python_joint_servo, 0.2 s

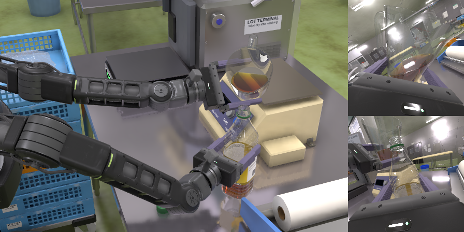R joints 47 54 22 77 83 53 35, 743 -327 158, 84 55 1, 55 -84 0, 79. L joints -56 104 -88 41 134 -15 82, 827 -198 264, 100 -8 4, -4 -74 -67, 107. Torso joints 531. Camera 270 -1213 895, 26 80 -55, 95 -32 -1
right.servo_j([0.815, 0.947, 0.391, 1.337, 1.457, 0.921, 0.605])
right.gripper.move(0.079)
left.servo_j([-0.981, 1.811, -1.530, 0.716, 2.335, -0.264, 1.440])
left.gripper.move(0.107)
torso.move(0.531)

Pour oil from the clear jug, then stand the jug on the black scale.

right.gripper.move(0.075)
left.servo_j([-0.976, 1.810, -1.517, 0.697, 2.330, -0.292, 1.417])
left.gripper.move(0.097)
